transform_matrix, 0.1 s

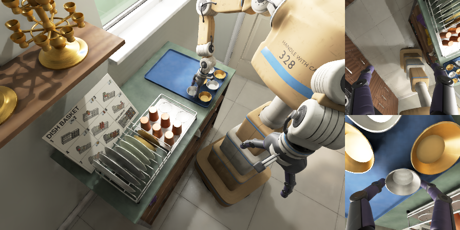R 201 -422 876, 21 -10 -97, 45 89 0, 73, tips 0 -44 146, 0 46 147. L 440 172 1338, 0 0 -100, 0 -100 0, 126, tips 0 75 146, 0 -74 147. Base. Camera 728 179 1848, -28 -45 -85, -86 52 1
right matrix: -0.869 0.446 0.215 0.201 0.434 0.895 -0.105 -0.422 -0.239 0.002 -0.971 0.876; gripper: 0.073; thumb: 0.000 -0.044 0.146; index: 0.000 0.046 0.147
left matrix: 1.000 0.000 -0.002 0.440 0.000 -1.000 0.002 0.172 -0.002 -0.002 -1.000 1.338; gripper: 0.126; thumb: 0.000 0.075 0.146; index: 0.000 -0.074 0.147
base: 0.000 0.000 0.000

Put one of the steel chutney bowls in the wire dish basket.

right gripper: 0.057; thumb: 0.000 -0.040 0.146; index: 0.000 0.037 0.147
